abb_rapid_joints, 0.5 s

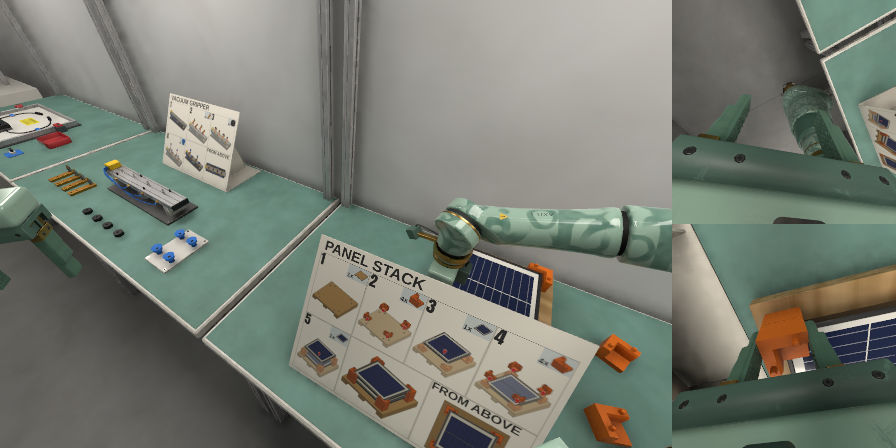R joints 75 63 -95 106 -130 85 -21, 409 -334 89, 1 -1 -100, 67 -74 1, 49. L joints 114 57 -105 101 138 -111 78, 456 316 316, 0 0 -100, -1 -100 0, 77. Torso joints 430. Base. Camera 119 -22 615, 72 -20 -66, -26 -96 0
T_ROB_R: MoveAbsJ [74.9,63.1,-95.4,106.2,-130.1,85.2,-20.6], vmax, fine, tool0;
T_ROB_R: g_MoveTo 49.4;
T_ROB_L: MoveAbsJ [114.5,57.1,-104.8,100.8,137.6,-110.7,77.7], vmax, fine, tool0;
T_ROB_L: g_MoveTo 76.5;
Set_torso [430.3];
Set_base [0.0,0.0,0.0];

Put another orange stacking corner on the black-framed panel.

T_ROB_R: MoveAbsJ [74.6,62.8,-95.5,105.7,-129.8,85.0,-20.7], vmax, fine, tool0;
T_ROB_R: g_MoveTo 79.8;
T_ROB_L: MoveAbsJ [114.5,57.2,-104.8,100.8,137.6,-110.8,77.8], vmax, fine, tool0;
